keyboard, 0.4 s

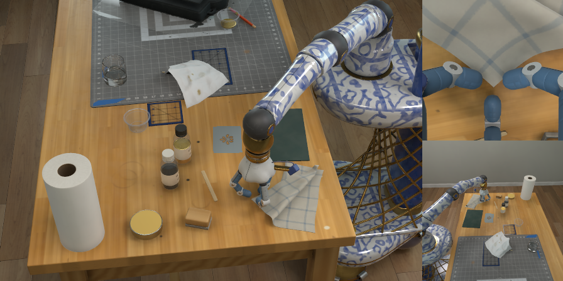R 81 1342 1197, -1 100 -1, -65 -1 -76, 24, tips 0 -20 133, 17 10 133, -17 10 132. Camera 1353, -2 69 72, 100 3 0

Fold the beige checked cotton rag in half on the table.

> a2 f8
